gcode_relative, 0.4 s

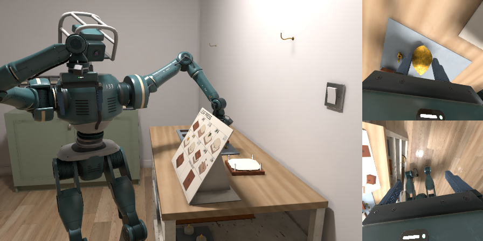R 397 -125 334, 0 0 -100, 0 -100 0, 110. L 242 586 54, 0 0 -100, -18 -98 0, 50. Base. Camera 1360 -336 516, -83 51 -23, 53 85 0

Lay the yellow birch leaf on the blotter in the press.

T2 G91 G1 X65.4 Y-13.3 Z17.9 A-0.2 B-0.4 C-32.9 S48.6
